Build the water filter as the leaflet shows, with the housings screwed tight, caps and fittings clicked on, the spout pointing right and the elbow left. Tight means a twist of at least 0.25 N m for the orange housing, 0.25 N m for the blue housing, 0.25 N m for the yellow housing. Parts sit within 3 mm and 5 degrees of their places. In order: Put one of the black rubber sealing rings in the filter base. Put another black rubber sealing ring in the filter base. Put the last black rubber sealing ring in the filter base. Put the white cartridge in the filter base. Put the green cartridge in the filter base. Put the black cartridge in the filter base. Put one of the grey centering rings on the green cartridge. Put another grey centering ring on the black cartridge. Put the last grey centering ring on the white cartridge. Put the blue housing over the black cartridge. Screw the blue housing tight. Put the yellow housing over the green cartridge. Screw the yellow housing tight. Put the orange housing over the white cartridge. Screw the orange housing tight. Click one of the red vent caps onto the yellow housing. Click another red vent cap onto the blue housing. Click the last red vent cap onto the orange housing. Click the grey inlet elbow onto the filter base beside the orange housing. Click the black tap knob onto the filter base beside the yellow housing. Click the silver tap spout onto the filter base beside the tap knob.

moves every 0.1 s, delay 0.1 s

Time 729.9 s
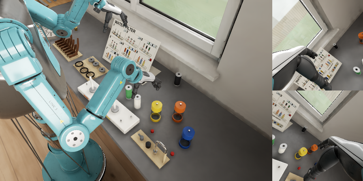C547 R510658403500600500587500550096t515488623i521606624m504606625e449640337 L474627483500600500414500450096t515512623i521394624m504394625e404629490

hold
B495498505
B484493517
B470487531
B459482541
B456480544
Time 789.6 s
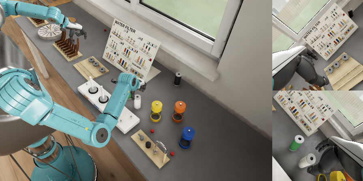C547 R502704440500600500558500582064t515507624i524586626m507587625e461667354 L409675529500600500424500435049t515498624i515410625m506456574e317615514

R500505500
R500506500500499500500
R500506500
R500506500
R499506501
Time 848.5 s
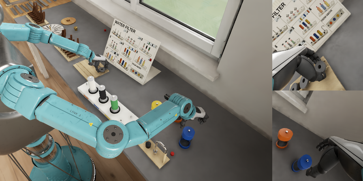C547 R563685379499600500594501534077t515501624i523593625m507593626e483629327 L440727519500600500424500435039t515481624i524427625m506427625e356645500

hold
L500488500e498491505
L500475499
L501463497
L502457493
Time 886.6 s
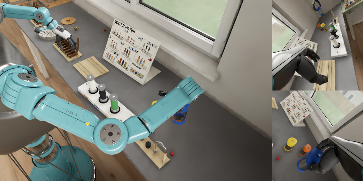C547 R548660387500600500535500594050t515513624i524578625m506578625e484622325 L395675508500600501401500517062t515492625i524415626m506415626e301617508

R465497521500482500500
R462499523500482501500
R460501524500481501500
R460502525501481501500
R460502524500482501500
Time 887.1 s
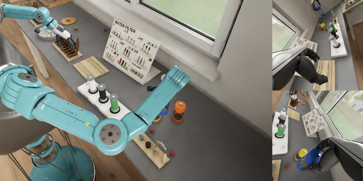C547 R529658399501600499501501600050t515513624i524578625m506578625e483623324 L395675508500600501401500517062t515492625i524415626m506415626e301617508

R460501524500482501500
R461501524500481500500
R462501524500481500500
R461501524500481501500
R460501524500482501500e504506518
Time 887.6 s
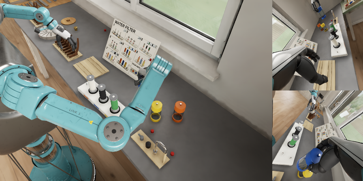C547 R508659411501600500467501594049t515513625i524578625m506578625e485627330 L395675508500600501401500517062t515492625i524415626m506415626e301617508

R461500524501482500500
R461500524500481500500
R461501524500481501500
R461501524500482501500
R461501524500482500500
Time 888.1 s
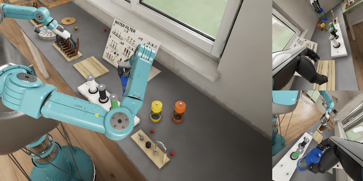C547 R489659423501600500440501580049t516513625i524578625m506577625e486631342 L395675508500600501401500517062t515492625i524415626m506415626e301617508

R460500524500481500500
R460500524500481501500
R460501524500482501500
R460503524501482500500
R464507521501485500500
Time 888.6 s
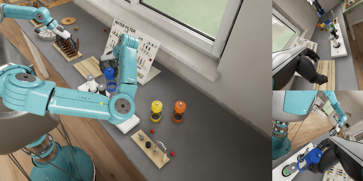C547 R466660436500600500415500552049t516513625i524578625m506577625e486635361 L395675508500600501401500517062t515492625i524415626m506415626e301617508

R470512518500488501500
R478514513500492501500
R486512509500495500500
R494507504
hold
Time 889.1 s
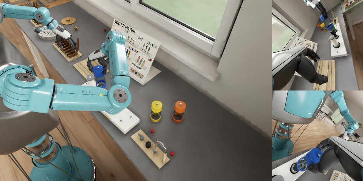C547 R452665445500600500406500535049t516513625i524578625m506577625e482639373 L395675508500600501401500517062t515492625i524415626m506415626e301617508

hold
R500500500
Rt501528495i498485498m500487497
hold
hold
R500501501
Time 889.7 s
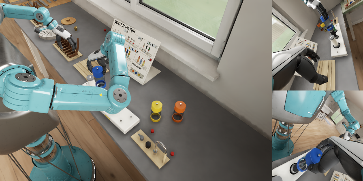C547 R451667445500600500406500534049t515513625i524578626m507578625e481639374 L395675508500600501401500517062t515492625i524415626m506415626e301617508

R501502502499500500500
R501502502
R501502502499500500500
R501503502499500500500
R501502502499500500500
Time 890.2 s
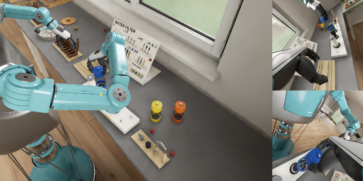C547 R451668446500600499406500534049t515513625i524577626m507578626e481639375 L395675508500600501401500517062t515492625i524415626m506415626e301617508

R501501501499500500500
hold
Rt503528494
hold
hold
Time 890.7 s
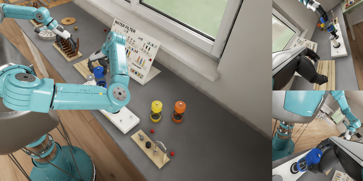C547 R452668446500600497406501534049t515513625i524577626m507578626e481639375 L395675508500600501401500517062t515492625i524415626m506415626e301617508

R499500500e502497499
R498500499
hold
hold
R500501500
hold
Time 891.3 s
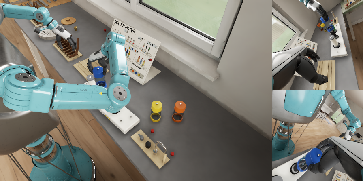C547 R451668446500600497406501534049t515513624i524578626m507578626e481639375 L395675508500600501401500517062t515492625i524415626m506415626e301617508

R500502500
R500502500
R499503500
R499504500
R500504499
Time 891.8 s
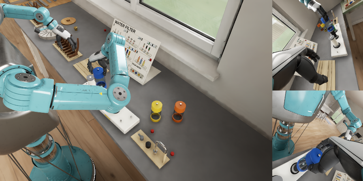C547 R451669446500600497406501534049t515513624i524578626m507578626e481639375 L395675508500600501401500517062t515492625i524415626m506415626e301617508

R500505499
R500505500
R500506500
R500505500
R500505500
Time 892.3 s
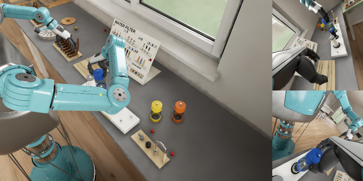C547 R451672446500600497406501534049t515513624i524578626m507578626e481640374 L395675508500600501401500517062t515492625i524415626m506415626e301617508

R500505501
R500506501
R500506500
R500505500
R500505499
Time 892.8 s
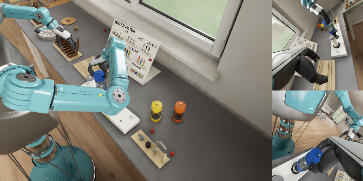C547 R451675446500600497406500534049t515513624i524578626m507578626e480642374 L395675508500600501401500517062t515492625i524415626m506415626e301617508

R500505500
R500506500
R500506500
R500505500
R500505500
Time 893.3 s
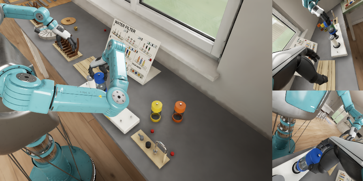C547 R451678446500600497406501534049t515513624i524578626m507578626e479643374 L395675508500600501401500517062t515492625i524415626m506415626e301617508

R499505500t503528495i497485497
R499506500
R500506500
R500505500
R500505500
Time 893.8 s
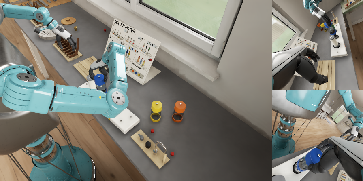C547 R451681446500600497406500534049t516513625i523578626m507577626e479644373 L395675508500600501401500517062t515492625i524415626m506415626e301617508

R500506500
R500506500
R500505500
R500505500
R500506500
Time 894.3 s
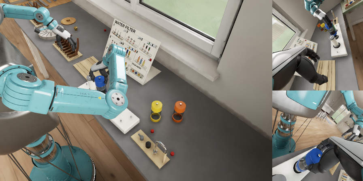C547 R451685446500600497406501534049t516513625i523577626m506577626e478645373 L395675508500600501401500517062t515492625i524415626m506415626e301617508

R500506500
R500505500
R500505500
R500505500
R500506500t501528494
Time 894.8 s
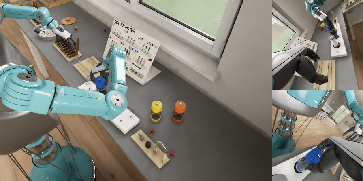C547 R451688446500600497406500534049t516513625i523577626m506577626e478647373 L395675508500600501401500517062t515492625i524415626m506415626e301617508

R500506500
R500505500
R500505500
R500506500
R500506500
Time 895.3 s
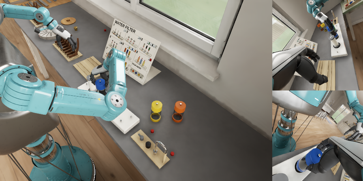C547 R451690446500600498406501534049t515513625i523577626m506577626e477648373 L395675508500600501401500517062t515492625i524415626m506415626e301617508

R500506500
R500505500
R500505500
R500505500
R500506500
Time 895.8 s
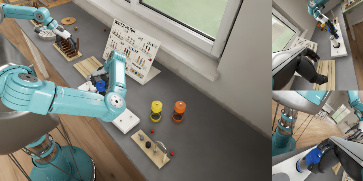C547 R451694446500600497406500534049t515513625i523577626m506577626e476649372 L395675508500600501401500517062t515492625i524415626m506415626e301617508

R500500500
hold
R500500500
hold
hold
hold
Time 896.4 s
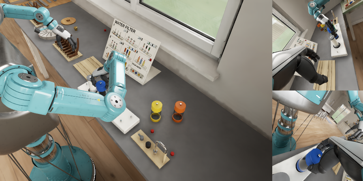C547 R451694446500600498406500534049t515512624i523577625m506577625e476649373 L395675508500600501401500517062t515492625i524415626m506415626e301617508

R500500499500501500500
R500500499500506500500
R500501500500512500500
R500501500500516499500
R500501500500517499500
R501501500500517500500
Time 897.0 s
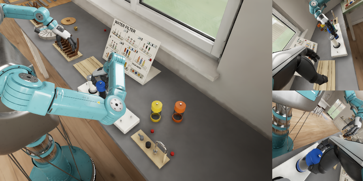C547 R451694446500600498412501547049t514512624i523577625m506577625e476650369 L395675508500600501401500517062t515492625i524415626m506415626e301617508

R501502500500516500500
R501502500500516500500
R501501500500517500500
R501501500500517500500
R501501500500517500500
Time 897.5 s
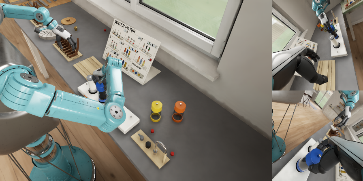C547 R451694446499600498430500571049t514513624i523577625m506577625e476652362 L395675508500600501401500517062t515492625i524415626m506415626e301617508

R501501500500517500500
R501502500500517500500
R501501500500516500500
R501501499499516500500
R501502500499516499500
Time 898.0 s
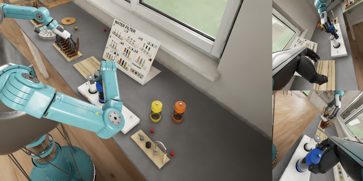C547 R451694447498600499452500588049t514513624i523577625m507577625e475654356 L395675508500600501401500517062t515492625i524415626m506415626e301617508

R501502500500517499500
R501501499500517500500
R501501499500516500500
R501502499500516500500
R501502499500517500500
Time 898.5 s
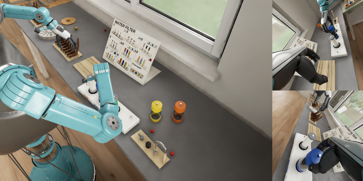C547 R452694447498600499481500598049t514513624i523577625m507577626e473657354 L395675508500600501401500517062t515492625i524415626m506415626e301617508

R502501499499517500500
R501501499499516500500
R501502499499516499500
R501502499500517499500
R502502499500517500500
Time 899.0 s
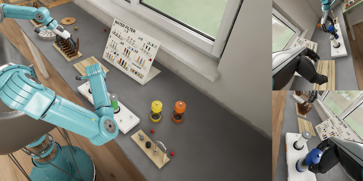C547 R452694447498600500513500599049t515513624i523577625m507577626e469661354 L395675508500600501401500517062t515492625i524415626m506415626e301617508

R502502499499516500500
R501501499499516500500
R501502499499517500500
R501502499500517500500
R501501499500517500500
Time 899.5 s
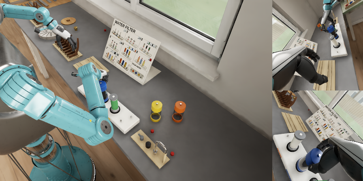C547 R452694447498600501543500590050t515513624i523577625m507577626e463666356 L395675508500600501401500517062t515492625i524415626m506415626e301617508

R501502499499516500500
R501502499499516499500
R501501499499517499500
R501501499499517500500
R501502499500516500500
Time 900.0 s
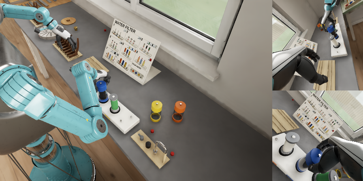C547 R452694446498600502568500573050t516513624i523577625m507577626e457671361 L395675508500600501401500517062t515492625i524415626m506415626e301617508

R501502498500516500500
R501502498499517500500
R501502499499517500500
R501501499499516500500
R501501498499516500500
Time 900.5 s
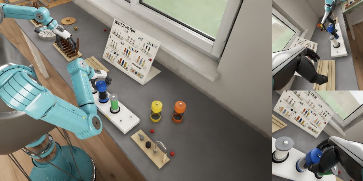C547 R452694446499600502587500550050t516513624i523577625m507577625e450674367 L395675508500600501401500517062t515492625i524415626m506415626e301617508

R501502498499517500500
R501502498500517500500
R501501499500516500500
R501501499499516500500
R501502498499517500500t499528494i499486497m500488497
